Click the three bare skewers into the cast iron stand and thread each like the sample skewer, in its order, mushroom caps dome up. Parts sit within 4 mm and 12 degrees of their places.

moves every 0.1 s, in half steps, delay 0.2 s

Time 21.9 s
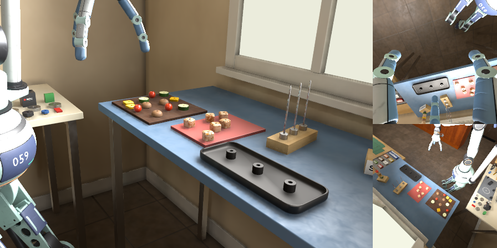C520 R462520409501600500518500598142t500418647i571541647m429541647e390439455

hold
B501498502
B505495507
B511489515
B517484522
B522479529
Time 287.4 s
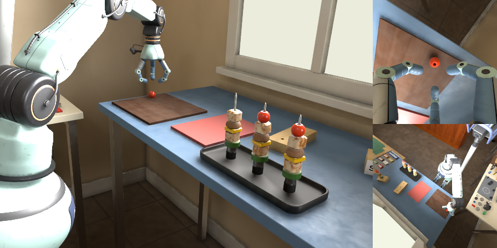C520 R468578583500600500581500558050t500467633i528516633m471516633e443502501

hold
hold
R500520500
R498540499
R498548499
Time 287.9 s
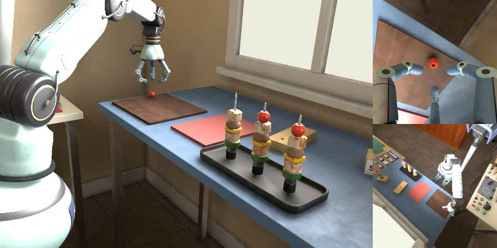C520 R468579583500600500581500558050t500467633i528516633m471516633e443502501

R500544500
R501536498
R501530498
R500522500
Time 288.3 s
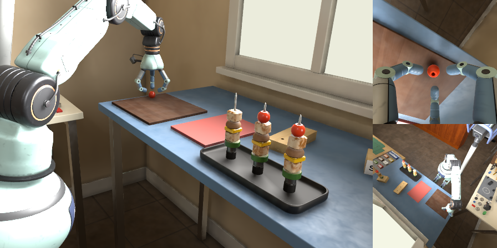C520 R467590583500600500581500558050t500467633i528516633m471516633e444505503

R500516500
R500508500
hold
R500500500
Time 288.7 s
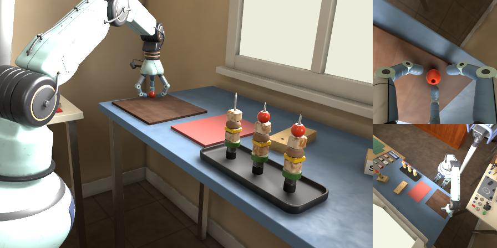C520 R467594583500600500581500558050t500467633i528516633m471516633e444506503

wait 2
Rt500506499i495497499m505497499
hold
Rt500504499
Rt500502500i496497500m504498500
Rt500507500i496498500m504498500
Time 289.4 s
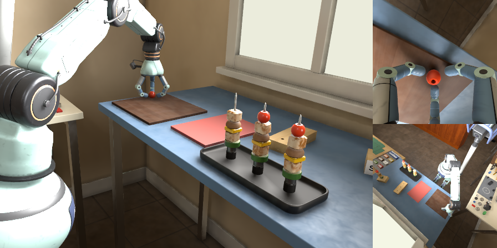C520 R467594583500600500581500558041t500472633i525514633m475514632e444506503

Rt500506500i496498500
Ri496498500m504498500
Rt500502500i496498500m504498500
Rt500502500i496497500m504498500
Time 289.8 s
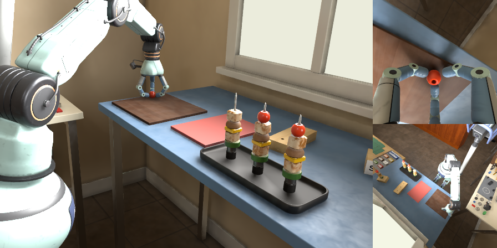C520 R467594583500600500581500558031t500478633i520512632m479512632e444506503

Rt500503500i496497500m504498500
Rt500504500i496497500m501499500
Rt500501498i497499498m503498498
Rt500503497i494497495m506496496
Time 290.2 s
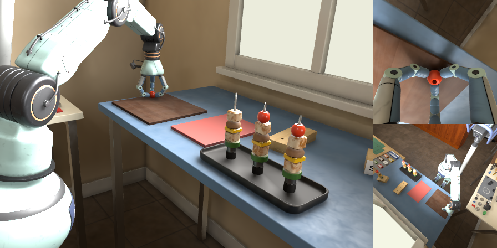C520 R467594583500600500581500558024t500480633i517510633m482510633e444506503

Rt500504496i493496494m508495495
Rm507496496
Rt500504498i494497497
Ri494497497
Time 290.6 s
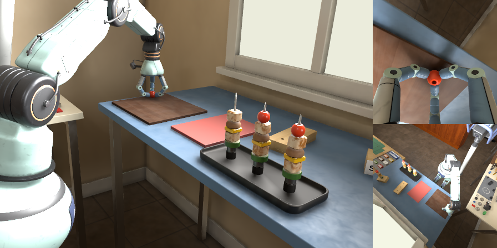C520 R467594583500600500581500558022t500480631i515509631m483509632e444506503

hold
Rm507496496
R502484496i493496496
R505458489
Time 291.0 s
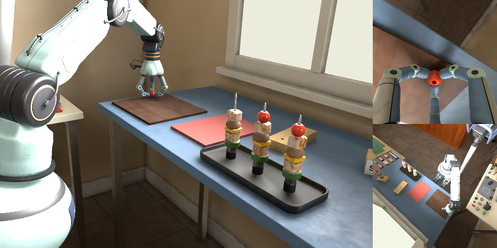C520 R467594583500600500581500558022t500480632i516509631m483509632e444506503

R517444466t500505497
R532452433
R544462414
R547466407
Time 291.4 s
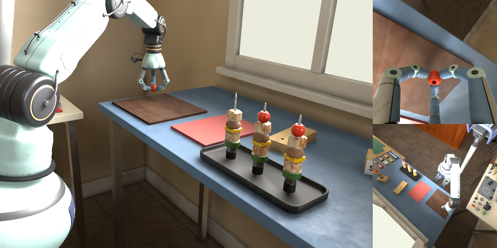C520 R470585578500600501581500558022t500480632i515509631m483509632e444500499

R545468406
R545470406
R545470406
R547468407
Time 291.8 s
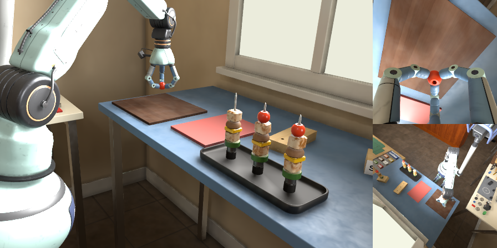C520 R480578557500600501581499559022t500480631i515509631m483509632e447486484

R547468407
R548468405
R545470406
R545470406
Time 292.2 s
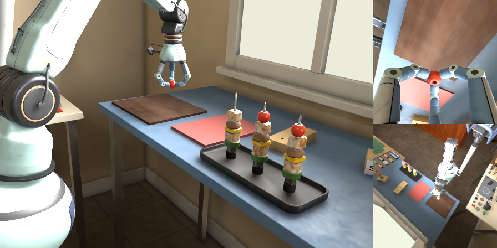C520 R492570534500600501581499558022t500480631i515509631m483509632e448474466

R547470407
R547470407497498501500
R548468405
R547468407t500504498m508496495
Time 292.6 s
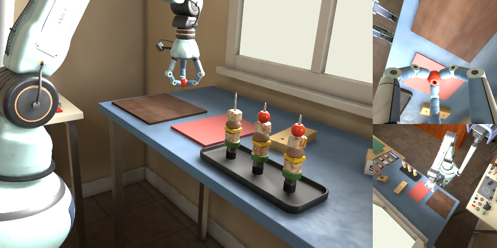C520 R502563513500600501581500559022t500480631i515509631m483509632e446469455

R547470407
R547470407
R547470407
R547470407
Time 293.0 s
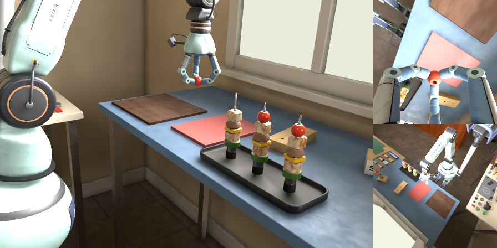C520 R513557493500600501581500559022t500480632i516509631m484509631e444466447

R547470407
R547470407
R548470405
R550470406
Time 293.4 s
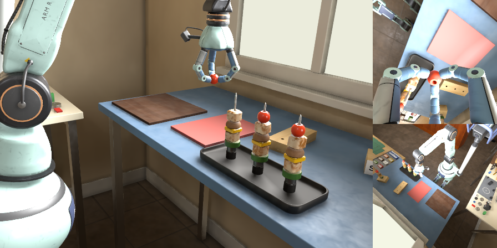C520 R522551475500600501581500559022t500480632i516509631m484509631e444465443

R544478414
R537490429
R527500449
R516504468
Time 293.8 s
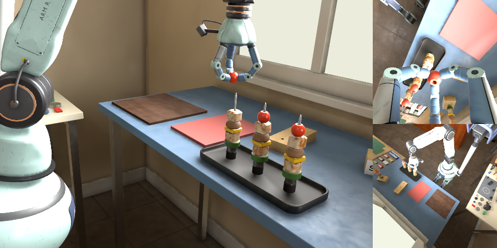C520 R533545453500600500581500559022t500480632i516508631m484509631e449466439

R508504484
R503502495
hold
hold
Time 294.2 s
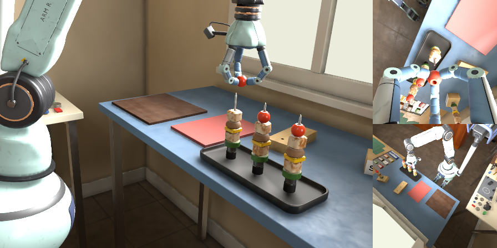C520 R535546449500600500581500559022t500480632i516508631m484509631e450467438

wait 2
R491508505
R485516508
R488520506
R495520502
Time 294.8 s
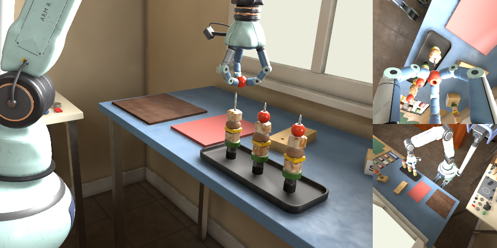C520 R534547449500600500581500559022t500480632i516508631m484509631e449466438

R498520499
R500522500
R500530500
R500540500
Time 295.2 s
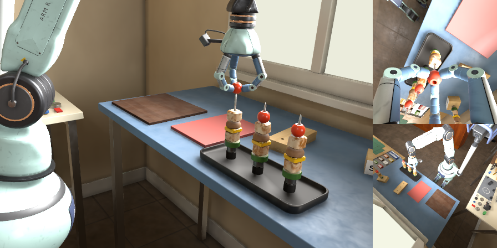C520 R532551450500600500581500559022t500480632i516508631m484509631e450467438

R501540498
R501532498
R500518500
Rm507495495
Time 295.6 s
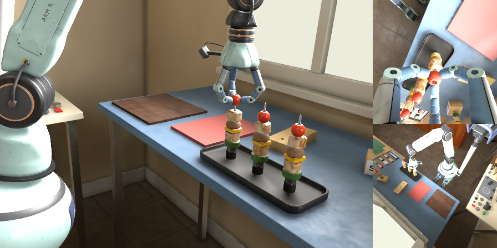C520 R533559450500600500581500559022t500480632i516508631m484509631e451468439

R500500500
hold
Rt500503498i495497497m505497497
Rt500501499i498499499m502499499
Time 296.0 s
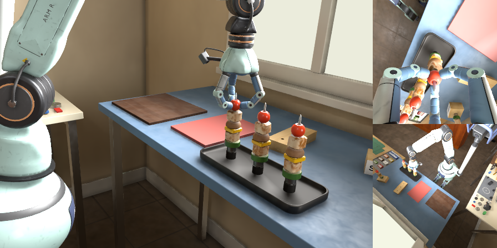C520 R533561450500600500581500559022t500480632i516508631m484509631e452468439

Rt500499500i501501500m499501500
Rt500497500i503502500m497502500
Rt500495500i504503500m496503500
Rt500487502i512507501m489507502
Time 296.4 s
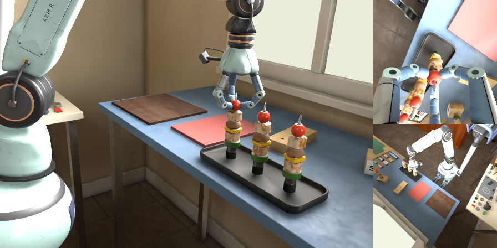C520 R533561450500600500581500559025t500478632i517509632m482510631e452468439

Rt500490502i510506502m491506502
Rt500494501
hold
hold
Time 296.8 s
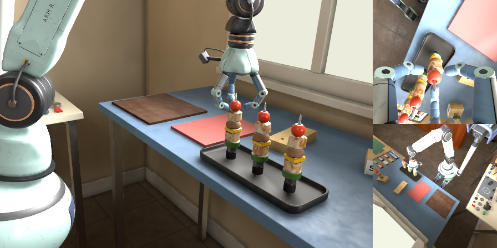C520 R533561450500600500581500559047t500467634i527515633m473515633e452468439

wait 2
R488480492
R474462481
R456452467
R446448460
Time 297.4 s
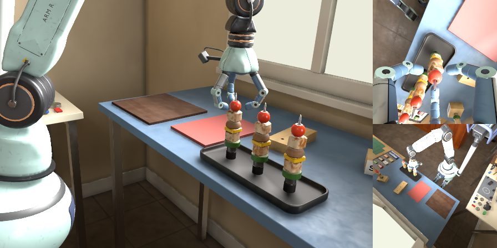C520 R531558449500600500581500559049t500467633i528516633m472516633e448466438

R450440465
R462438473
R474450481
R484468488
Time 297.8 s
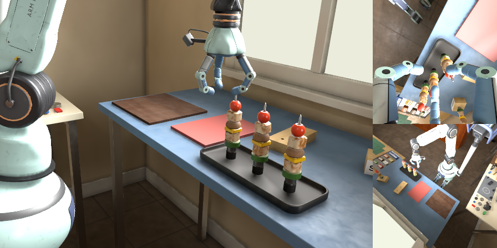C520 R521546441501600500581499559049t500467633i528516633m472516633e435461436

R494484495
hold
hold
hold
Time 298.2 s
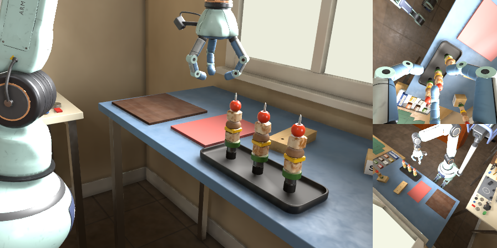C520 R517540439500600500581500559049t500467633i528516633m472516633e432461436

hold
hold
hold
hold
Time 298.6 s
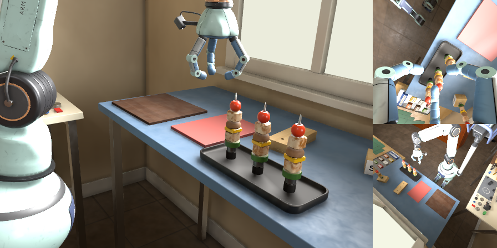C520 R518540439500600500581500559049t500467633i528516633m472516633e432461436

hold
hold
hold
hold
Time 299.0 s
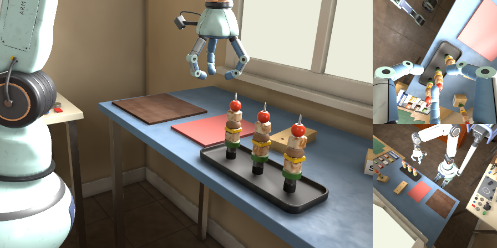C520 R518540439500600500581500559049t500467633i528516633m472516633e432461436

hold
hold
hold
hold
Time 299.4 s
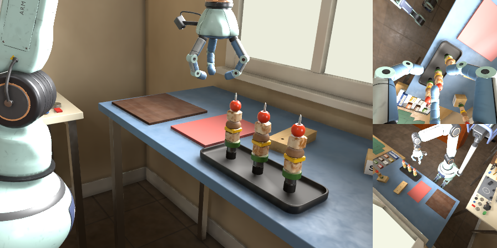C520 R518540439500600500581500559049t500467633i528516633m472516633e432461436

done
